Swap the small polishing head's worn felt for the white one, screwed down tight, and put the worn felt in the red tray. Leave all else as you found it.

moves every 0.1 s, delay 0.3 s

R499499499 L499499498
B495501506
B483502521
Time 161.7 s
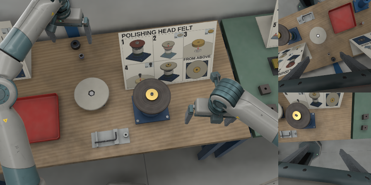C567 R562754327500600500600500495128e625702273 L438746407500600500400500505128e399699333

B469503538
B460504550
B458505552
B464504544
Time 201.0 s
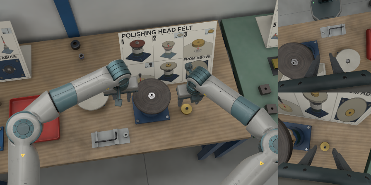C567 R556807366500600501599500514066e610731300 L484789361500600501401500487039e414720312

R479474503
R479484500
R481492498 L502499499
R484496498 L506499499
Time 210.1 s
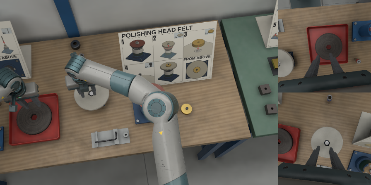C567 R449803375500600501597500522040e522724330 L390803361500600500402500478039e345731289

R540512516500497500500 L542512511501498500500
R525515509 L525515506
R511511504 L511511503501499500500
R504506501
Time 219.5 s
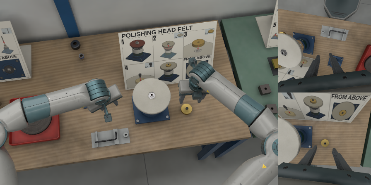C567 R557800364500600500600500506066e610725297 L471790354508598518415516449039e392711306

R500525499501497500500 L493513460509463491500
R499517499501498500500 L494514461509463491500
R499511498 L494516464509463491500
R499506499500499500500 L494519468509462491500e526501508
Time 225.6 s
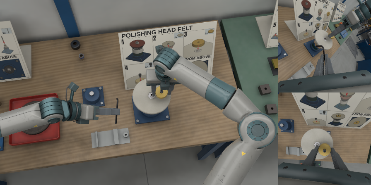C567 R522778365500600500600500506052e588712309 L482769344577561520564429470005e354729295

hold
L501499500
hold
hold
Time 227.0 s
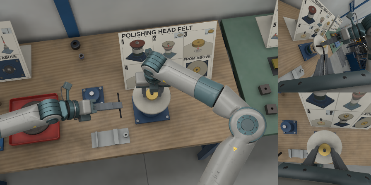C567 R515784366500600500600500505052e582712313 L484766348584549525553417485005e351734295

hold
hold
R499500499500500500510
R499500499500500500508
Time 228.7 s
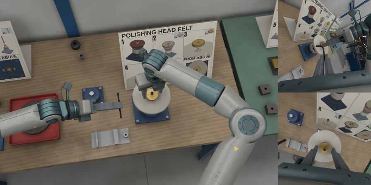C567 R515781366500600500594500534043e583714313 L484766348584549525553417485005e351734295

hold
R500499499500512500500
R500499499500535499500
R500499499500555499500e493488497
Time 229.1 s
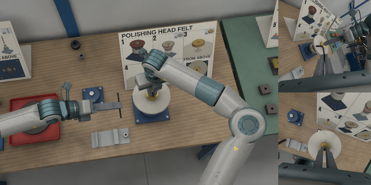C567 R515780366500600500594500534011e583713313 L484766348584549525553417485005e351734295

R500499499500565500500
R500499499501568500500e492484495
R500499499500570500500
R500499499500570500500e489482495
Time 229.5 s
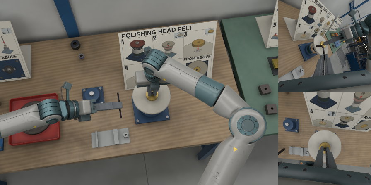C567 R515780366500600500600500502011e582711312 L484766348584549525553417485005e351734295

R500499499500570500500
R500499499500570499500
R500499499500570499500e486482494
R500499499500570499500
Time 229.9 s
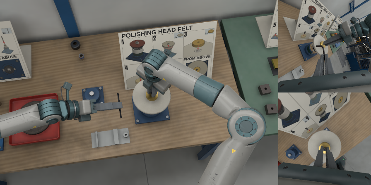C567 R515781366500600500569500428011e580705310 L484766348584549525553417485005e351734295

R500499499500570500500e483480493
R500499499501570500500
R500499499501570499500
R500499499500570499500e479480493
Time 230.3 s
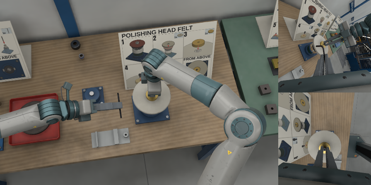C567 R515781366500600499492499400011e576699307 L484766348584549525553417485005e351734295

R500499499500570499500
R500499499500557500500
R500499499501535500500
hold
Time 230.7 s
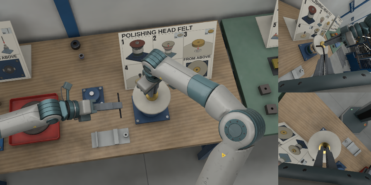C567 R515781366500600499421499439011e571691304 L484766348584549525553417485005e351734295

hold
hold
hold
R500499499500500500513
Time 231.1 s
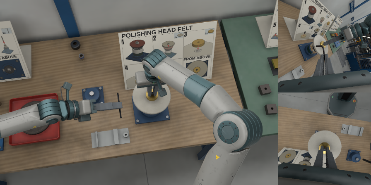C567 R515781366500600500401500486011e567687302 L484766348584549525553417485005e351734295

hold
hold
hold
R500497499
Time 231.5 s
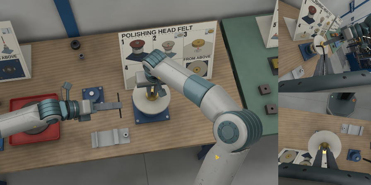C567 R515781366500600500401500486024e566687302 L484766348584549525553417485005e351734295

R500488499500501500500
R501478499500502500500e504502500
R508473500500504500500e513506500
R519475501500505500500e523512501 L502499499
R536485503500505500500e536523502 L511500500
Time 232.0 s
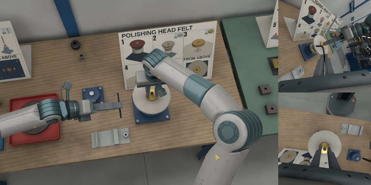C567 R515780366500600500401499487024e566687302 L484766348584549525553417485005e351734295

R551495505500506500476e548535503 L522500502
R561504507500506500500e554544504 L536501503
R565508508500506500500e553549503 L548501505
R564510507500506499500e547548501 L556502505
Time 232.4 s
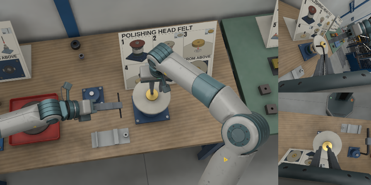C567 R521771366500600500400500492024e574689301 L485766348584549525553417485005e352733295

R559509507500506499500e537539498 L558503506
R547507505500505499500 L552505505501500499500
R533504503 L543508504
R518501501500502499500e508511500 L529510502
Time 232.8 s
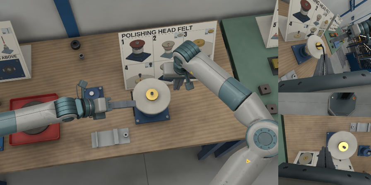C567 R542774369499600500400499499000e593705300 L500767350584549525553417485005e364729302

L516511501
R501499499 L507508499
hold
hold
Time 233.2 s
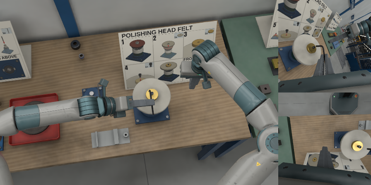C567 R556776371499600499400499503000e601712299 L516770352584549525553417484005e379726308

hold
hold
hold
hold
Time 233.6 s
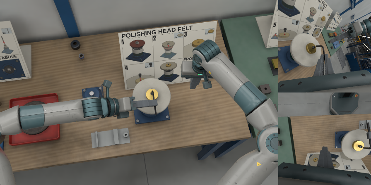C567 R556776371500600499400500504000e601713299 L518772352584548525553416484005e381726309

R498498498
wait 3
R499499499
L500501500
L500504500499500500500
L500505500
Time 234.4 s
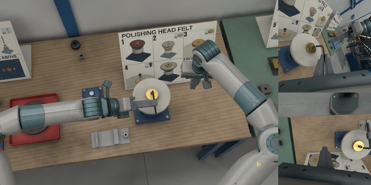C567 R556776371500600499400500504000e601713299 L518772352584548525553417484005e382726309

L500505499
L499505499
L499504498
L499503498
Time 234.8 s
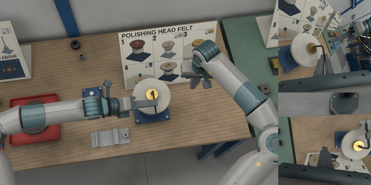C567 R556776371500600499400500504000e601713299 L518774353584549525553416485005e382728309

L499501497
L499500497499500500500e502499500
L500499497497500500500e501503501
L500498498494499499500e500510503
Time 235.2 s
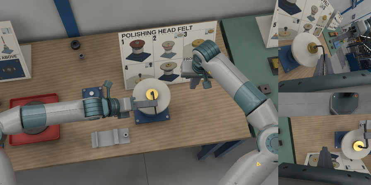C567 R556776371500600499400500504000e601713299 L518775353584548525553416485005e382728310

L499497499493499499500
L499497500492500498500
L499497500492500499500
L499497501491500499500
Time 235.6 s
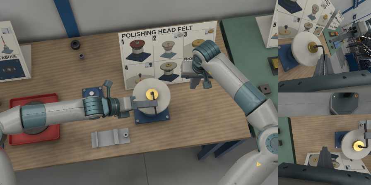C567 R556776371500600499400500504000e601713299 L518775353584549523552416489005e382728310

L499498501491500499500
L499498501493500499500
L499499500
hold
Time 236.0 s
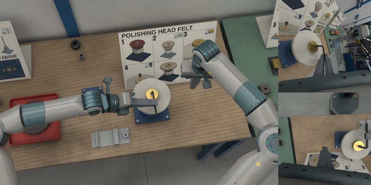C567 R556776371500600499400500504000e601713299 L518774353585550518551414497005e382734311

hold
L499500499500500500511
hold
hold
hold
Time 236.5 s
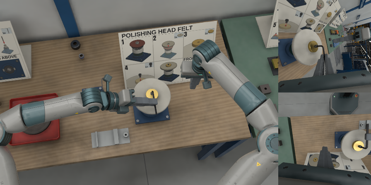C567 R556776371500600499400500504000e601713299 L518774353585550515551414501005e382737312

hold
hold
hold
R488499498 L493495497
R474499497 L484490496
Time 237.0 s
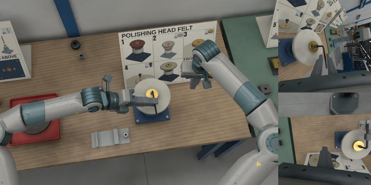C567 R556776371500600499400500504000e601713299 L518774354585550515551414501016e382738312

R456498495 L471482494
R443498494 L459476492
R440498490e470487516 L454473490
R445499484 L454472490
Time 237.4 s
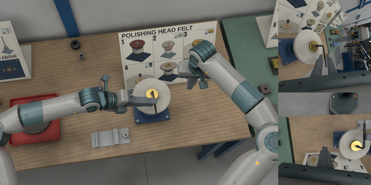C567 R551776371500600499400500504000e600712300 L515772353585550515551414501016e380737311

R453499474 L462476491
R459499463 L472482493
R456498462 L483489496
R449498470 L492494497
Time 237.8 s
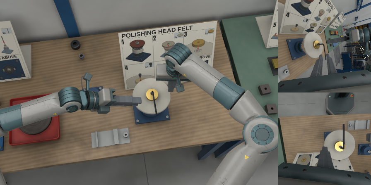C567 R532776367501600500400501504000e591708305 L500763350585550516551414501016e367735305

R446499493e461490518
R448500518e451495525
R467500540e455504527
R490500552e467512524
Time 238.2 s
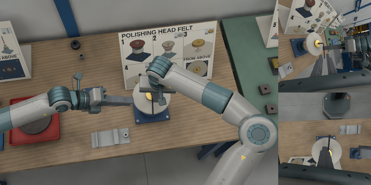C567 R516776356500600500400500504000e586704305 L495760349585550515551414501016e361735302

R520500546 L500499499
R543500532
R553499505
R552499478
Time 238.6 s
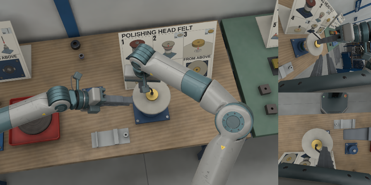C567 R506776370500600499400500504000e571703313 L494760349585550515551414502016e361735302

R532499457
R507499445e529493476
R478499452e504488489
R455499467e479486504
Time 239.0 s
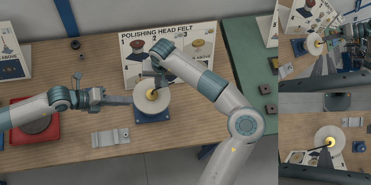C567 R523776371500600499400500504000e580707311 L494760349585550515551414501016e361735302

R447499494
R449500520
R469500541
R494500552
